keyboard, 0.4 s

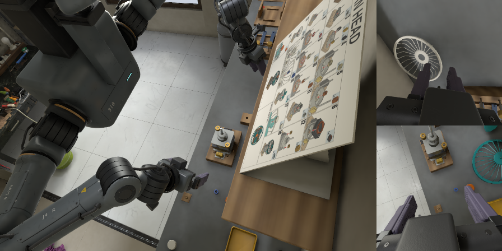R -138 690 246, 26 86 43, 86 0 -52, 94. L 130 780 677, 34 93 -9, -56 28 78, 34. Base. Camera 907, -18 85 49, 98 20 0

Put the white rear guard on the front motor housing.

L> d70 f41 w41 i21 e15 l13 x17
